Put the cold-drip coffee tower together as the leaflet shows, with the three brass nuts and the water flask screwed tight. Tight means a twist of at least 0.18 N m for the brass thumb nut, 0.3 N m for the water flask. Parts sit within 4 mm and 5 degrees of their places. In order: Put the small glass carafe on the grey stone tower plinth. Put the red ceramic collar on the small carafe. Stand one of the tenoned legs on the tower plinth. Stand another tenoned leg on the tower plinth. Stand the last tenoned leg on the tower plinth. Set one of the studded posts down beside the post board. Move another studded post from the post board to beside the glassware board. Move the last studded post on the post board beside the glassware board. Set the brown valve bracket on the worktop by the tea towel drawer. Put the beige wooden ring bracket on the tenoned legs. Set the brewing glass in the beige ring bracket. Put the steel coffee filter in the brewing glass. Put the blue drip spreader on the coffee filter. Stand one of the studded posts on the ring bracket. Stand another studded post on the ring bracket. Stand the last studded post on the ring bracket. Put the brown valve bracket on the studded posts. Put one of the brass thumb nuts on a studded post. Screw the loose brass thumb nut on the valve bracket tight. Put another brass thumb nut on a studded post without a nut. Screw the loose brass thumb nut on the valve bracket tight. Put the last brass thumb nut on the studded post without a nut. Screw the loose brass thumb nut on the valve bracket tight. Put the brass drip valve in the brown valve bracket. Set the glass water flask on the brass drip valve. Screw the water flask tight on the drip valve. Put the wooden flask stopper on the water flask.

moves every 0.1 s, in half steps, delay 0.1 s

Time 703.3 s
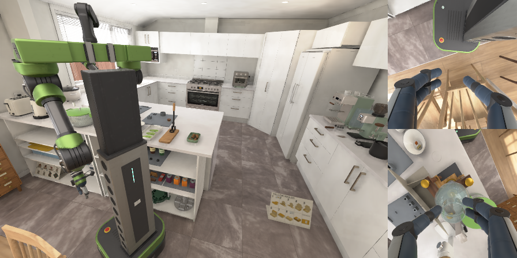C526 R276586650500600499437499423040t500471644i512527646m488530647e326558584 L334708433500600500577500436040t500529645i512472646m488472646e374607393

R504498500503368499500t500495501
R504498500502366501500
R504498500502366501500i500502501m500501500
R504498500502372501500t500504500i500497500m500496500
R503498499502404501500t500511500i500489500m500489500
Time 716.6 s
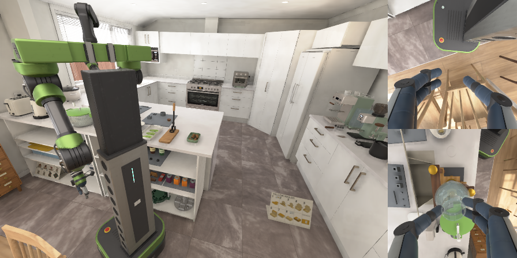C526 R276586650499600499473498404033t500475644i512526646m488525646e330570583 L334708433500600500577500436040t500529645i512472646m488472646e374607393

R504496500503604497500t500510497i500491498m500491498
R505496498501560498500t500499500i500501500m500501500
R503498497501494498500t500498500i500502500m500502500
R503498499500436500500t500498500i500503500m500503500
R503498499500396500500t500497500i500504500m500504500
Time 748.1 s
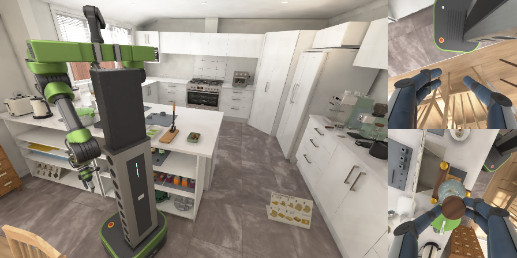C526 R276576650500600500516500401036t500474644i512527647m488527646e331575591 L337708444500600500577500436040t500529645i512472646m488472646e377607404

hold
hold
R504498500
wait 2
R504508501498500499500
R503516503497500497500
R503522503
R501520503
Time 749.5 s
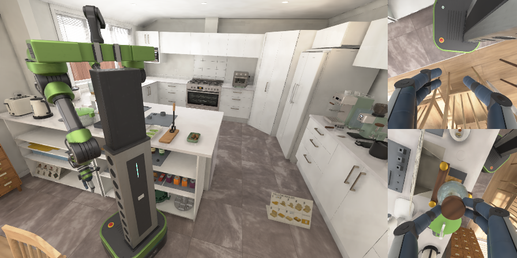C526 R277581651501600498516498401036t500473645i512526646m488527646e332577591 L337708444500600500577500436040t500529645i512472646m488472646e377607404

hold
R503504499
R503508499t500522493i500480494m500481494
R503510499t500508498i500493498m500493498
Rt500499500i500501500m500501500
Rt500498500i500502500m500502500
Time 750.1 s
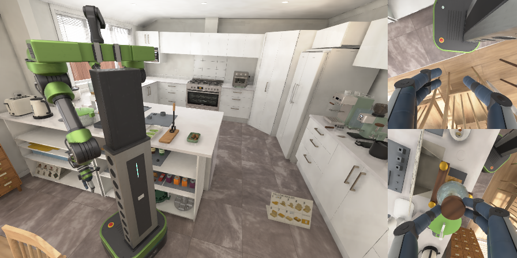C526 R277583651501600498516498401037t500473645i512527646m488527646e332578590 L337708444500600500577500436040t500529645i512472646m488472646e377607404

Rt500497500i500503500m500503500
R503500499t500497500i500504500m500504500
Rt500488500i500512500m500512500
Rt500487500i500512500m500513500
Rm500509500
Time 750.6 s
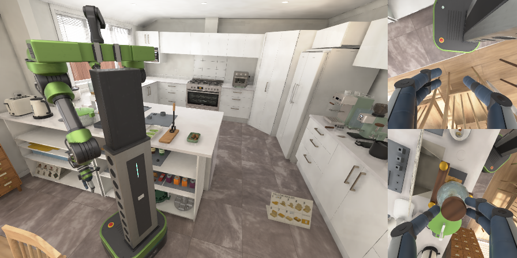C526 R277583651501600498516498401050t500466645i512533646m488534646e332578590 L337708444500600499577500436040t500529645i512472646m488472646e377607404

Ri500505500
hold
hold
R503494499
R503468499
R510440502
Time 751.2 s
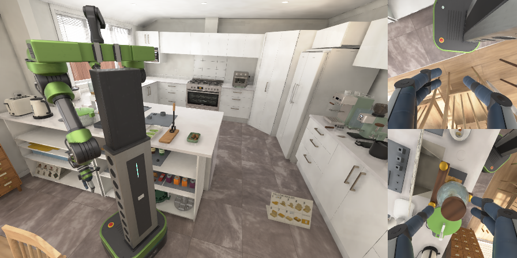C526 R277583651501600498516498401069t500457645i512543646m488542646e332578590 L337708444500600500577500436040t500529645i512472646m488472646e377607404

R542428514
R578436531500498500500
R611454550
R628470563500500500500
R633484567
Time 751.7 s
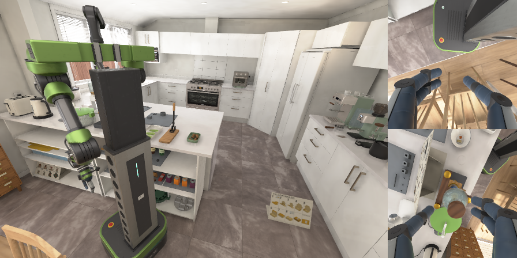C526 R285572655501600499517498401069t500457645i512543646m488542646e335574595 L337708444500600500577500436040t500529645i512472646m488472646e377607404

R627492565
R612496555
R591498542
R561500526
hold
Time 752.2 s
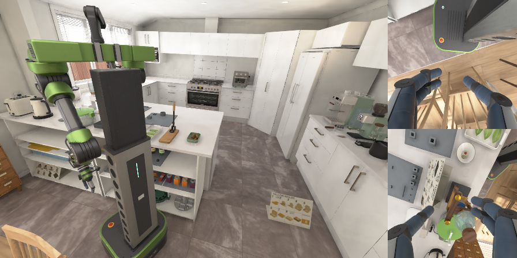C526 R309570667501600498516498401069t500457645i512543646m488542646e346578604 L338708444500600499577500436040t500529645i512472646m488472646e377607404

hold
hold
hold
hold
hold
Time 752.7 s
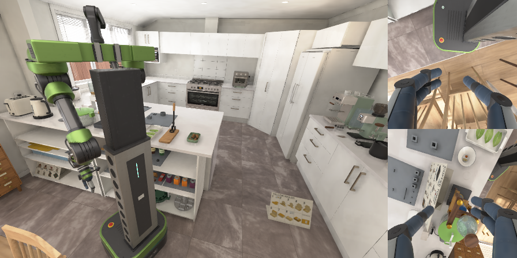C526 R313571669501600498516498401069t500457645i512543646m488542646e349578605 L337708444500600499577500436040t500529645i512472646m488472646e377607404

hold
hold
hold
hold
hold
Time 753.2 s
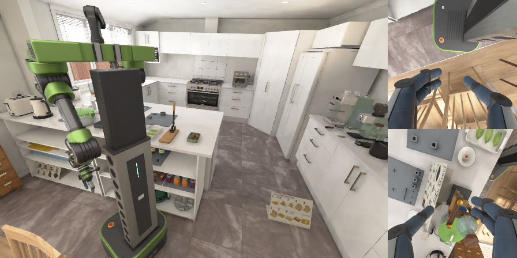C526 R313571669501600498516498401069t500457645i512543646m488542646e349578605 L337708444500600499577500436040t500529645i512472646m488472646e377607404

done
